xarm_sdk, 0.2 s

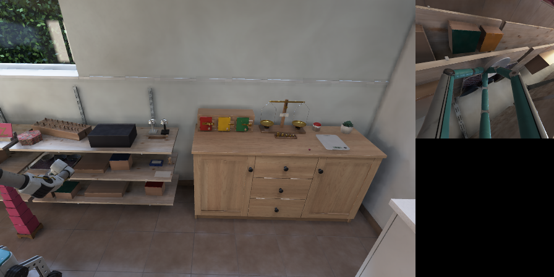R 716 113 52, 39 66 -64, -4 71 71, 0, tips 0 -9 198, 4 2 199, -3 3 199. Base. Camera -356 -1337 1166, 85 20 -50, 24 -97 1
arm.set_servo_cartesian([715.7, 113.1, 51.8, 132.2, 17.4, 164.9])
arm.set_gripper_position(0)
arm.move_thumb(0.0, -8.7, 197.9)
arm.move_index(3.9, 1.7, 199.0)
arm.move_middle(-3.3, 2.8, 198.8)
base.move(0.0, 0.0, 0.0)

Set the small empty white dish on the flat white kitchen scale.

arm.set_servo_cartesian([687.9, 61.8, 63.1, 131.6, 17.3, 161.7])
arm.set_gripper_position(124)
arm.move_thumb(0.0, 9.5, 190.5)
arm.move_index(-20.9, -12.3, 185.1)
arm.move_middle(20.4, -12.1, 186.1)
base.move(-0.1, -0.1, 0.0)
